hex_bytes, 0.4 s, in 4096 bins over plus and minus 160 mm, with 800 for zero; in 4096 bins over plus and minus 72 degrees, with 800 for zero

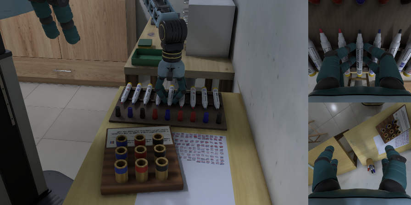R -151 103 293, 0 100 0, 55 0 84, 112, tips 19 -66 131, 19 66 131, -19 66 131, -19 -66 131. L 54 463 813, 0 100 0, -99 0 13, 14, tips 19 15 131, 19 -15 131, -19 -15 131, -19 15 131. Base. Camera 1241, 0 51 86, 100 0 0

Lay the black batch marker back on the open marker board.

8008008008008008000008008008008008008008008008008008008007D471867E800800800D0A80082C8028007E68018007D780280082B802800800800
